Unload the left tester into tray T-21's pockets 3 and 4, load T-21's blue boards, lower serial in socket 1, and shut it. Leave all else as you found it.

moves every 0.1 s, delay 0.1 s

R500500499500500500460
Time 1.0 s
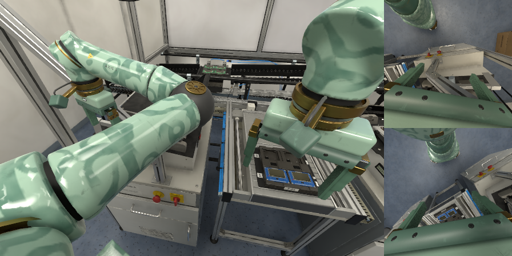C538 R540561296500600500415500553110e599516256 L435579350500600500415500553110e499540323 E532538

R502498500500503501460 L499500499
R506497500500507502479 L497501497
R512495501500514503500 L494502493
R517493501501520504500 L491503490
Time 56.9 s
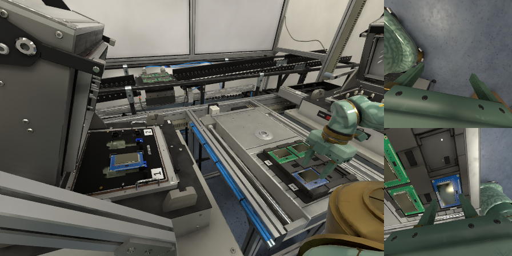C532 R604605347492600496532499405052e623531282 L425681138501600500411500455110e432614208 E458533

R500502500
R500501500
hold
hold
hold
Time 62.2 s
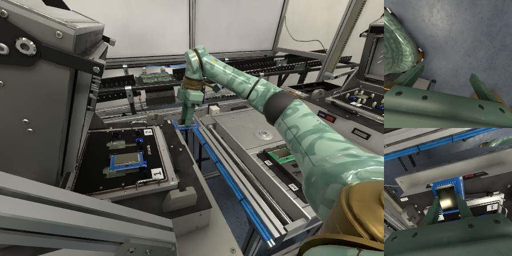C532 R492578386482598492532498405039e555545346 L425681138501600500411500455110e432614208 E458533

R447496497
R447497490
R449499486
R449500483
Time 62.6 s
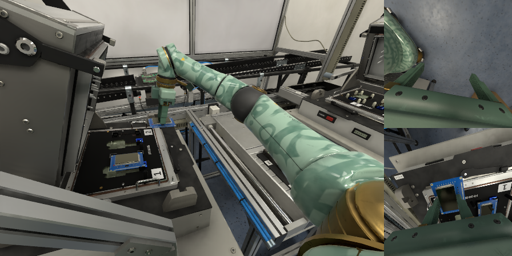C532 R470577385481598492532498405039e534542345 L425681138501600500411500455110e432614208 E458533

R450501483
R456504485
R466506489
R478506493
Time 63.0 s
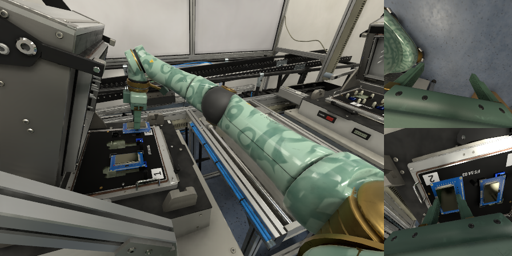C532 R447579378481598492532499405039e512540338 L425681138501600500411500455110e432614209 E458533

R487505496
R493504498
R497503499
hold
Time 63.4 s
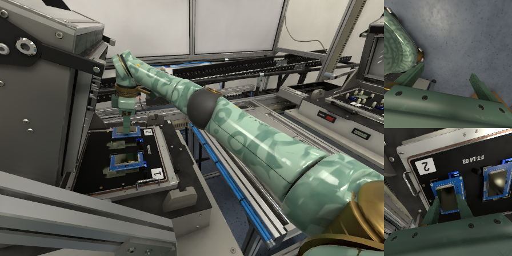C532 R441581376480598493532499405039e508540336 L425681138501600500411500455110e432614208 E458533

R500501500
hold
hold
hold
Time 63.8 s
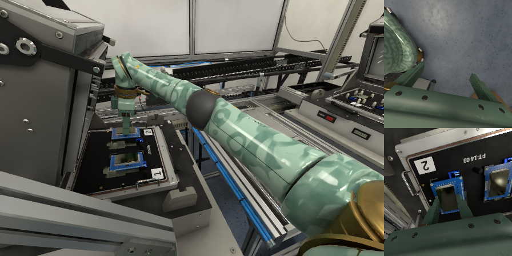C532 R441582376480598493532499405039e508540336 L425681138501600500411500455110e432614208 E458533

R500503499
R500507499
R499510499
R499509499
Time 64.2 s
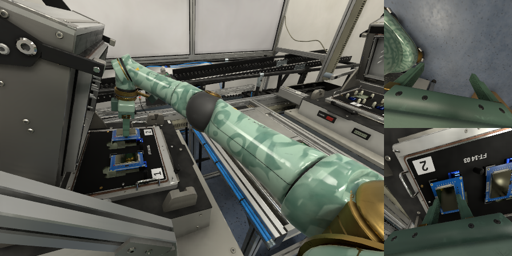C532 R441584376480598493532499405039e508541336 L425681138501600500411500455110e432614208 E458533

R500507499
R500504500
R500503500
hold
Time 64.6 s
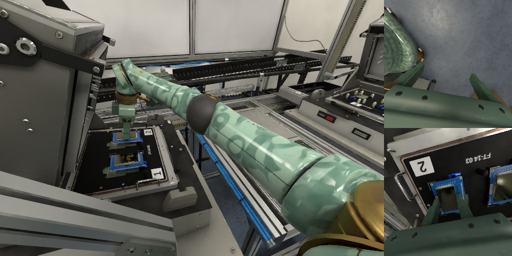C532 R441587376480598493532499405039e508543336 L425681138501600500411500455110e432614208 E458533

R500500499501500500500
hold
hold
R501500500
R501500500500500500510
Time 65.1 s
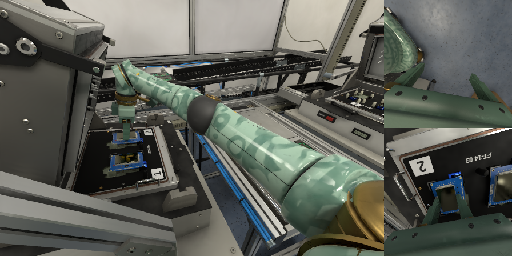C532 R441587376480598493532500405039e508544336 L425681138501600500411500455110e432614208 E458533

R501500500500500500504
R500499500
R501495500
R502489500
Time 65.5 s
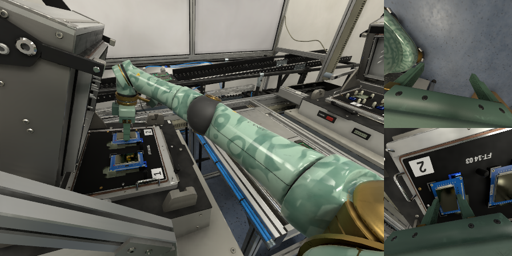C532 R441587376480598493532500405043e508544336 L425681138501600500411500455110e432614208 E458533

R506483502
R513480504
R526481509
R539484513500500500525
